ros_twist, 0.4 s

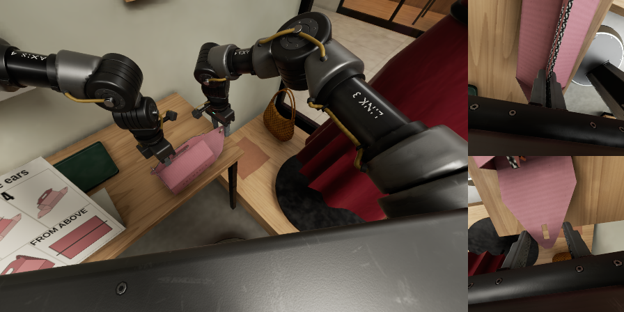R 597 -20 66, 0 -1 -100, 77 63 -1, 52. L 439 171 118, 0 0 -100, -77 -63 0, 4. Base. Camera 119 -9 607, 54 -7 -84, -13 -99 0

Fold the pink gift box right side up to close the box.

right_twist: {linear: {x: -0.037, y: 0.043, z: 0.041}, angular: {x: 0.00, y: 0.00, z: 0.00}}
right_gripper: {position: 0.051}
left_twist: {linear: {x: 0.000, y: 0.000, z: 0.000}, angular: {x: 0.00, y: 0.00, z: 0.00}}
left_gripper: {position: 0.000}
cmd_vel: {linear: {x: 0.000, y: 0.000}, angular: {z: 0.000}}
